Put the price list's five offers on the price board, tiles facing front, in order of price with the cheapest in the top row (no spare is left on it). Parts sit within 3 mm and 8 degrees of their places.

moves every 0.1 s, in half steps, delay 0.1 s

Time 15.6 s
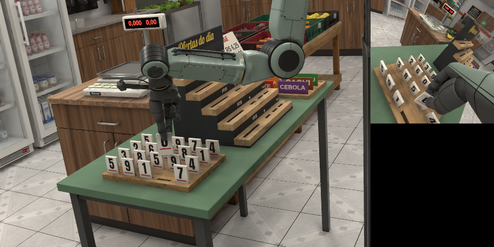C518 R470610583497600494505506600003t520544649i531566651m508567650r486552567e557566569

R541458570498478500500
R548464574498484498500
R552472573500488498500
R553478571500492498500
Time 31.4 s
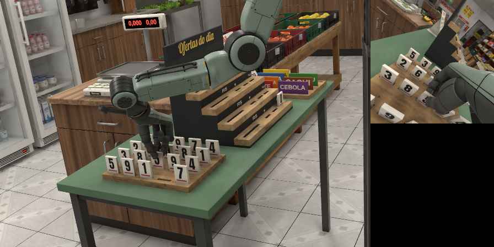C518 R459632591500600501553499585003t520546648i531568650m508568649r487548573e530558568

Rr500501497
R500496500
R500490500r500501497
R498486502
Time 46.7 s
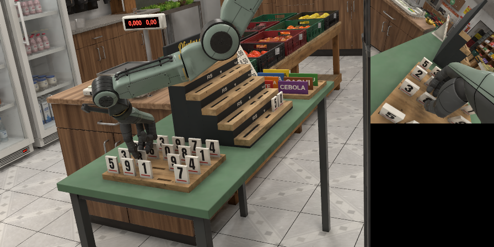C518 R446632599500600501553499585016t520539649i531574650m508575650r487548580e514549571

Rt500505500i500494500m500495500
Rt500505500i500494500m500495500
Rt500505500i500494500m500495500
Rt500500499i500499500m500495500
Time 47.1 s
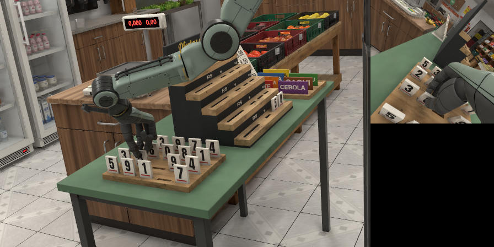C518 R446632599500600501553499585006t520544649i531567651m508569650r487548580e514549571

Rt500505498i499497498m500499499
Rt501510497i499495498m500498498r500501498
Rt501516495i499493497m500497497r500500496
Rm500495498
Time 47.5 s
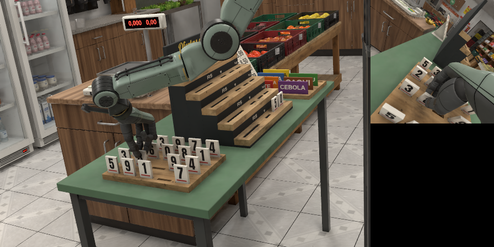C518 R446632599500600501553499585004t520544649i531566650m508568650r487549578e514549571

Rm500495498r500500496
Rt501513496i498492498r500500497
Rr500500497
Ri498492497r500501497
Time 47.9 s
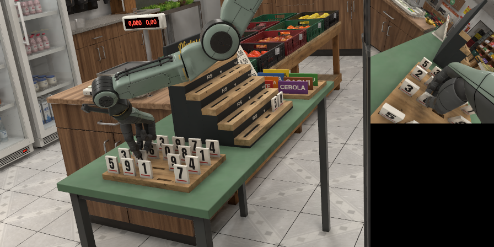C518 R446632599500600501553499585003t520545649i532567651m508568650r487548574e514549571

R500496500
R500490498r500501497
R500486498
R500484500r500501497
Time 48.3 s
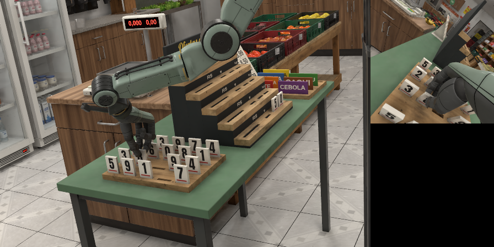C518 R446631599500600501553499585003t520545649i531566650m508568650r487550570e515549570

R502480500
R504476502500496500500
R509472507500490500500t502513496r500501499
R515466513500486500500
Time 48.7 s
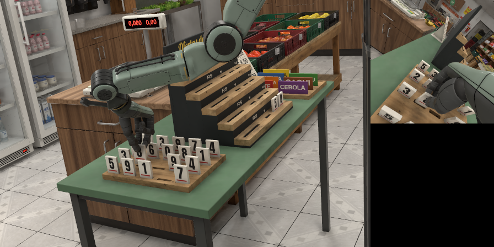C518 R446626599500600501551499586003t520545649i531566650m508568650r487551568e519552571

R524460518500482500500
R536458522500478500500
R545458530498476500500
R552458535498474500500
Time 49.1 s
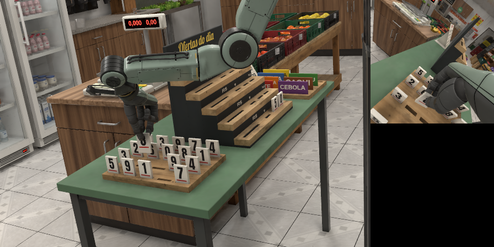C518 R452617603499600501538500593003t520545649i531566650m508568650r487551567e532559572

R556460538500470500500
R565460542500468500500
R571460543500466502500
R573462545500466502500
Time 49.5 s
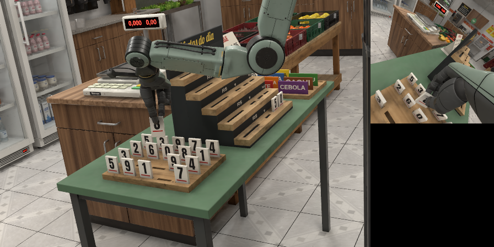C518 R465607612498600499516501599003t520545649i531566650m508568650r487551567e552565574

R575466547500466500500
R575470549500466500500
R574474551500468500500
R574480553500468500500
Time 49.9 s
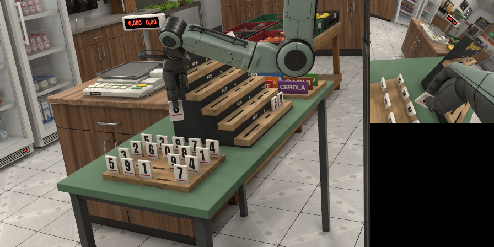C518 R481600622498600497489502599003t520545649i531566650m508568650r487551567e570568572

R572484553498468500500
R568486551498470500500
R561486548500472500500
R559490546502476500500
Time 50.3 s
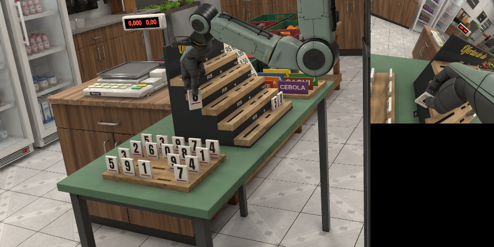C518 R497596634498600495466505594003t520545649i531566650m508568650r487551567e581567566

R559496546502476500500
R561500544500478498500
R563502542500478498500
R563506542500480500500
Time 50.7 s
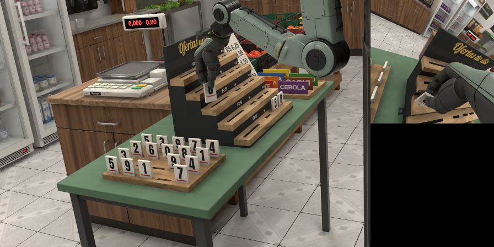C518 R510595644500600494449505586003t520545649i531566650m508568650r487551567e581567562

R564508540502480500500
R568512537502480500500
R572516535502480500500
R574520535504480500500
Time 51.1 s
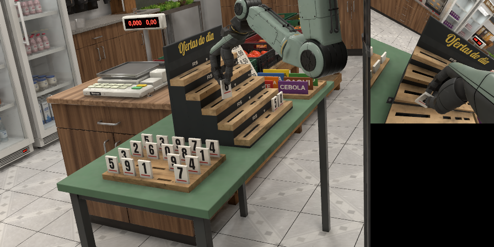C518 R524598653499600494436504577003t520545649i531566650m508568650r487551567e578567559

R574526535504482500500
R574534537502482502500t503513496i498493498m499494497
R573538541504482502500
R571542543504482502500
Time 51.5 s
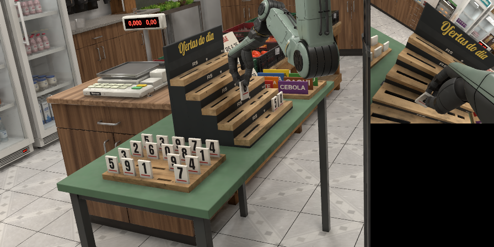C518 R540604661498600497426501567003t520545649i531566650m508568649r487551567e574567563

R565544542504484502500
R554546539504486502500
R541546532504488502500
R531544525502492500500
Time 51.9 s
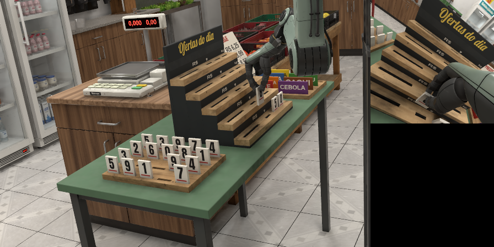C518 R553614670496600499418497557003t520545649i531566651m508568649r487551567e573568572

R520542518502494500500
R511536511502494500500
R507528505
R504520502
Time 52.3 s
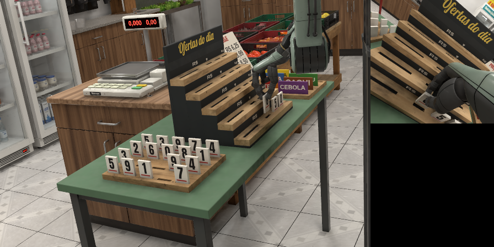C518 R557623673495600500415496553003t520545649i531566651m508568649r487551567e574568576

R502512500500498500500
R500504500
hold
hold
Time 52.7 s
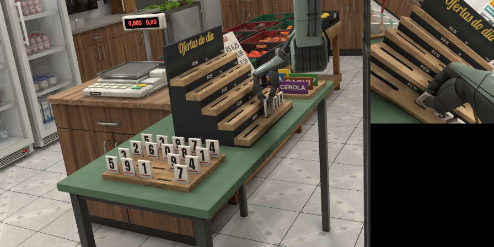C518 R558625673495600500415496552003t520545649i531566651m508568649r487551567e574568576

R500500500500504500500
R500502500498506500500
R500502498498504498500
R500500500498504498500
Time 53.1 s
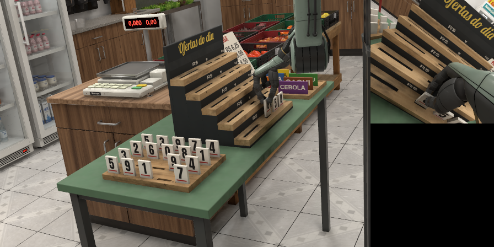C518 R558625673495600499416496555003t520545649i531566651m508568649r487551567e574568576

hold
hold
Rm500496498
hold
hold
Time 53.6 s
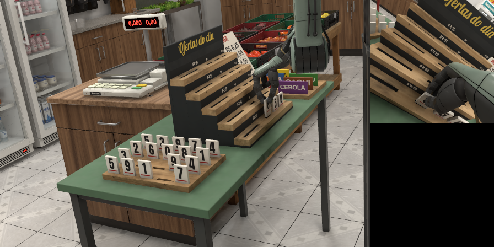C518 R558625673496600499417497556003t520545649i531566651m508568649r487551567e574568576

R500500500500500502500
R500502498
hold
R500504500
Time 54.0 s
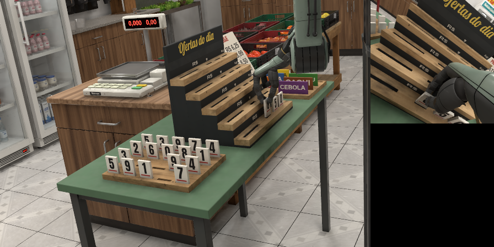C518 R557626673495600499417496556003t520545649i531566651m508568649r487551567e574568575

R500506500
R500508500
R500508500
R500506500
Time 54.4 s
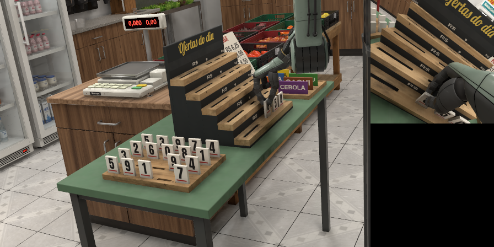C518 R557627673495600499417496556003t520545649i531566651m508568649r487551567e574568576

hold
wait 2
Rt501507498i499496498m500498499
Rt499500500i500499500m500499500
Rt500499500i500501500m500501500
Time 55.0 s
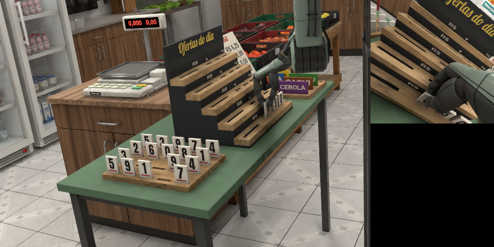C518 R557628673495600499417496556004t520544649i531567651m508569649r487551567e574568576

hold
Rt501500500i500501500m500501500
R500502500t500499500i500502500m500502500
Rt500497500i500503500m500503500
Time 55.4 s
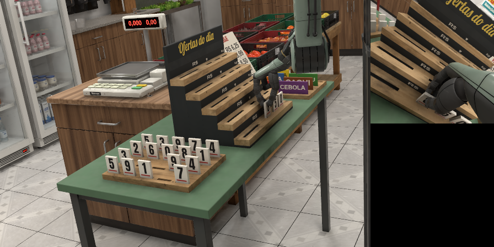C518 R557628673495600499417496556007t520543649i531569651m508570650r487551567e574568576

hold
Rt500499500i500501500
hold
R500498500m500502500
R500494500
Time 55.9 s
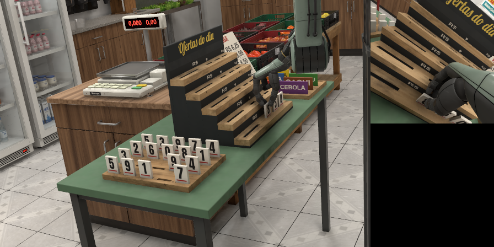C518 R558628673495600499417496556011t520541649i531571651m508572649r487551567e574568576

R502490500
R502486500i500502500m500499501r500498505
R502482498i500501500r500497508
R502482498i500501499m500498500r500498509
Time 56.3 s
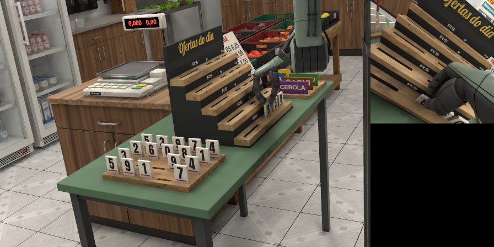C518 R558625673495600499417496556012t520541649i531572651m508573650r487549572e574568575

R502486500r500499507
R502492500m500499500
Rr500500503
Ri500499500
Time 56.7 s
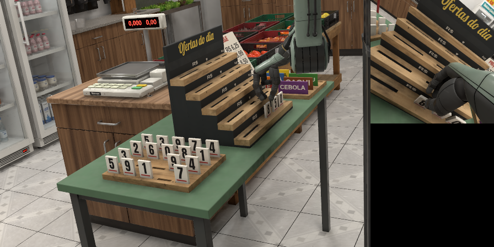C518 R558623673495600499417496556011t520541649i531572650m508571650r487548580e574568575

hold
R500496500t500497500i500503500m500503500
R498490500500502500500t500493500i500507500m500507500
R492482497500506500500t500492500i500508500m500508500
R483474494500508500500
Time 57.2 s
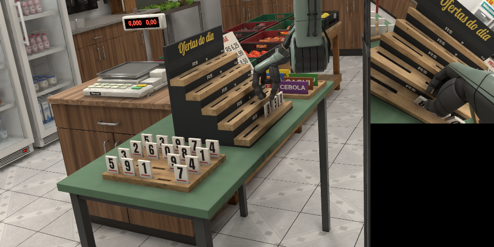C518 R558620673495600499418496558023t520535649i531577650m508577650r487548580e574568575

R473470489500510500500
R464468486498512498500
R454468483498514498500
R443468478500516498500
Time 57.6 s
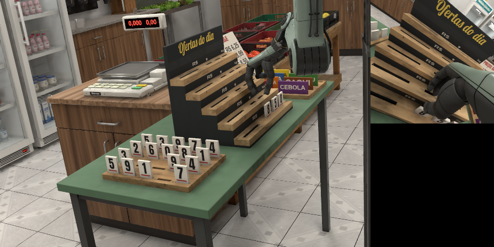C518 R550614670496600498424498565028t520533649i531580650m508580650r487548580e573568569

R437466472500518498500
R428464467498520498500
R424462466498522500500
R426462463498522500500
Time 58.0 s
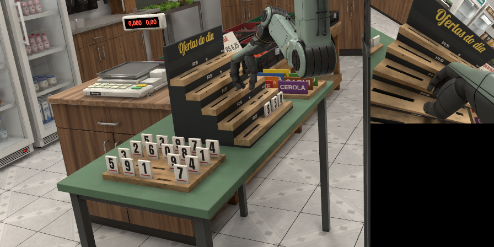C518 R535606663498600498435500576028t520533649i531580650m508580650r487548580e575567561

R430464463498520500500
R434466463500520500500
R436468460500520502500
R436470460500520502500
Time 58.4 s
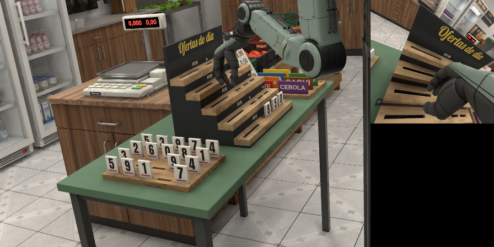C518 R520598655498600498448500585028t520533649i531580650m508580650r487548580e580567560

R438472462498522500500
R438474460498522500500
R437478458500522502500
R437480458500522502500
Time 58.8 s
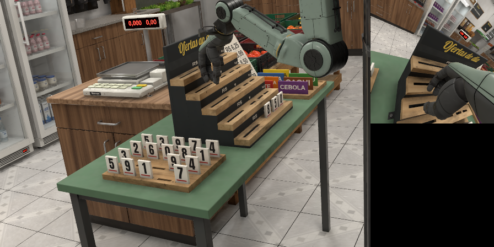C518 R506592646497600499463500593028t520533649i531580650m508580650r487548580e581567564

R435484456498524500500
R431490457498524500500
R425498459500526500500
R422508460500528500500
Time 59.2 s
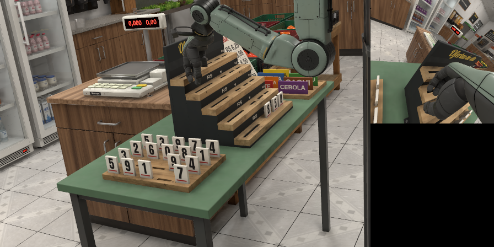C518 R491590636497600500482499598028t520533649i531580650m508580650r487548580e572568572

R420520464498530498500
R421532470498530498500
R421542476500528500500
R424550482498528500500
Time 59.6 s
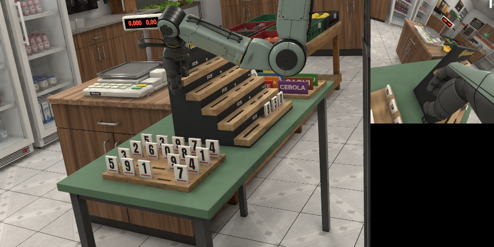C518 R474597629498600501505499600028t520533649i531580650m508580650r487548580e556566576

R428552483498528500500
R430550485498528500500
R432548483498526500500
R434546483500524500500
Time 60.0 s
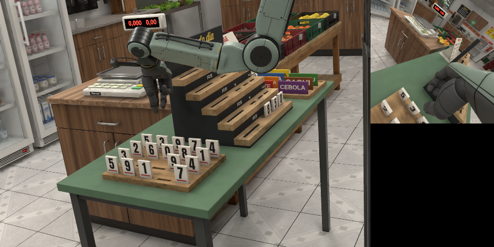C518 R458608625499600500526500597028t520533649i531580650m508580650r487548580e538561578

R438542486500522500500
R445540490498520502500
R453540489498518502500
R461538490500518500500
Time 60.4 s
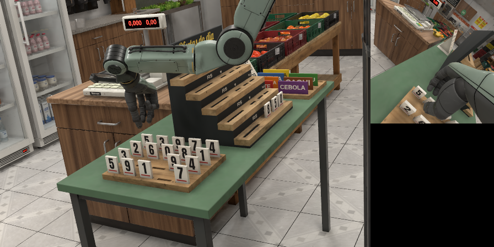C518 R446618622499600500541500591028t520533649i531580650m508580650r487548580e522553579

R471536493500516500500
R479534494498512500500
R488526497498508502500
R494518499500506502500
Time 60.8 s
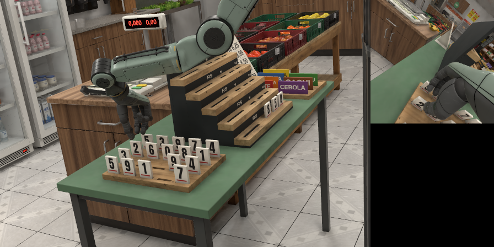C518 R441625621500600500550500586028t520533649i531580650m508580650r487548580e511546580

R500512500
hold
R500500500
hold
hold
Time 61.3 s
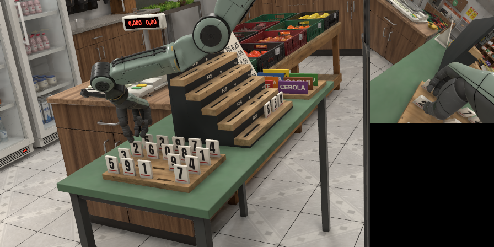C518 R441627621499600500552500586028t520533649i531580650m508580650r487548580e510546580

R500502500
R500506498
R498510496500502498500
R498512496
R500514498502502500500
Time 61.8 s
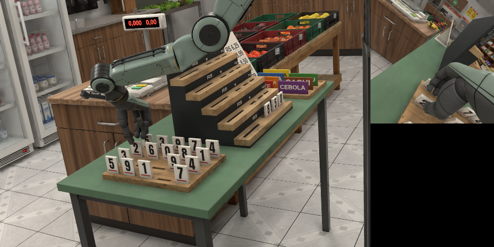C518 R441628621500600500552500585028t520533649i531580650m508580650r487548580e508544580

R502516500502502500500
R500512498
R500508498
R500506500
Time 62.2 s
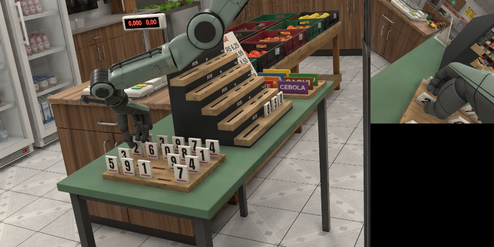C518 R441631620500600501553499585028t520533649i531580650m508580650r487548580e506542580

hold
R500500500
hold
Rt500502500m500499500
Rt500506500i500497500m500496500
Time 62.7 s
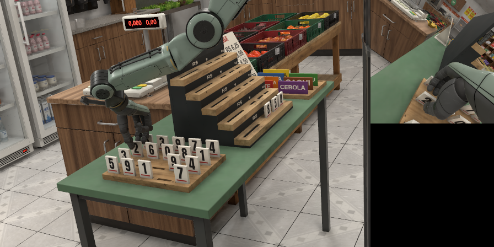C518 R441632620500600501553499585027t520533649i531580650m508579650r487548580e506542580

Rt500507500i500496500m500495500
Rt500506500i500496500m500495500
Rt500505500i500496500m500495500
Rt500505500i500496500m500495500
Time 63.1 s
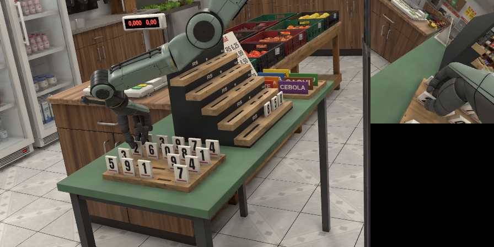C518 R441632620500600501553499585014t520540649i531575650m508573650r487548580e506542580

Rt500505500i500496500m500495500
Rt500505500i500495500m500495500
Rt500505500i500495500m500494500
Rt499501499i500495500m500499499
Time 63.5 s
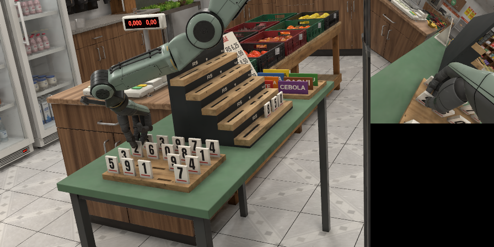C518 R441632620500600501553499585005t520544650i531570650m508568651r487548580e506542580

Rt500503499i499500500m500498499
Rt500509497i499498499m500496498r500500499
Rt501514496i499497499m500494498r500500496
Rt501516495i499494498m499493497
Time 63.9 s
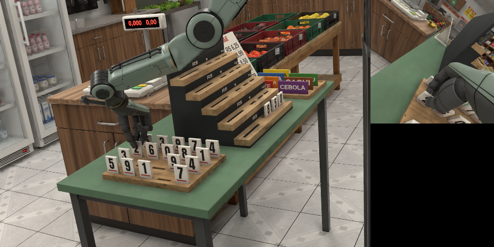C518 R441632620500600501553499585004t520546649i531569650m509568650r487548578e506542580

Rm499492497r500500496
Rt501514495r500500497
R500496500r500500497
R500490498r500500497
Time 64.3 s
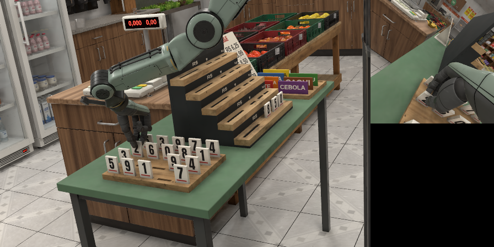C518 R441631620500600501553499585003t520546649i531569650m508568651r487549574e506542580

R500486498r500501497
R500484498
R502480498r500501497
R502476500500496500500
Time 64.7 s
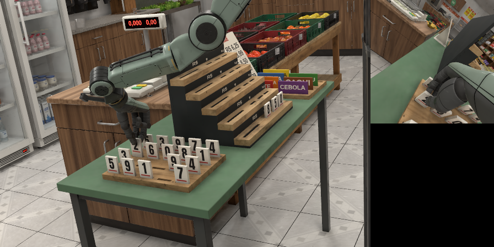C518 R441628620500600501553499585003t520546649i531569650m508568651r487549571e508543580

R507468505502492500500
R515462509502490498500r500501498
R524456514500486500500
R532454519500484500500
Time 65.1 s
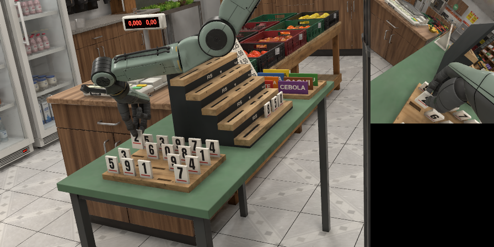C518 R444619622500600502546499589003t520546649i531569650m508568651r487551568e517550579

R543452524500484500500
R549452527500482500500
R555452529500480500500
R561450530502478498500
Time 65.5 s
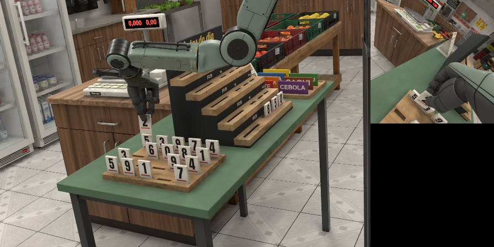C518 R454609627499600501533499594003t520546649i531569650m508568651r487551567e531558579

R568446531502476498500
R570444531500476500500
R569444529500476500500
R571446529502476498500
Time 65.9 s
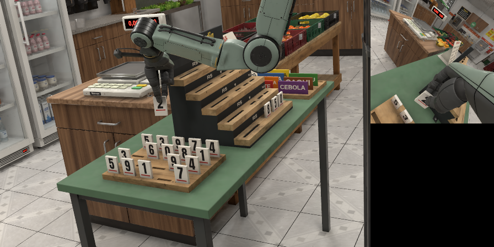C518 R468596634499600501515499599003t520546649i531569650m508568651r487551567e547564579

R573450527502476498500
R577454526500476500500
R579460530500474500500
R578470536502474500500
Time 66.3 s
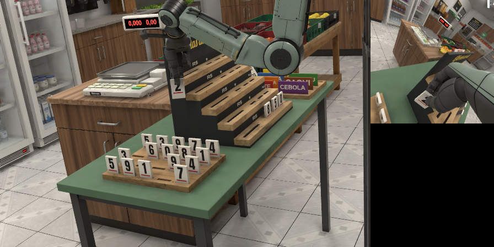C518 R485586640498600501496499600003t520546649i531569650m508568651r487551567e561567577

R579482542502474500500
R579490546500474500500
R575496547500474500500
R571502547502476500500
